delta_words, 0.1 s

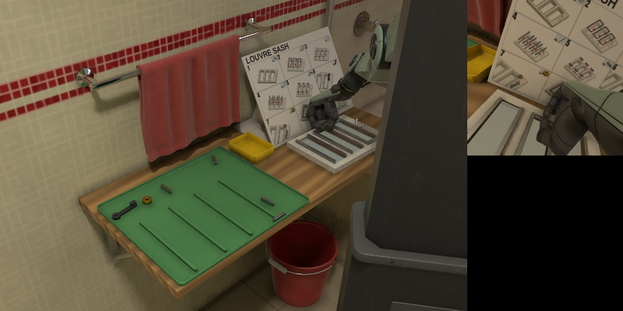R 280 811 1380, -6 98 -20, -57 14 81, 0, tips 23 44 129, 25 66 130, 8 54 75, -14 51 68. Base. Camera 832, 0 55 84, 100 0 0

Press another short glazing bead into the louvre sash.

R down 3 tipaway 0t501507497i500497499m500499501r500499501 B500500500
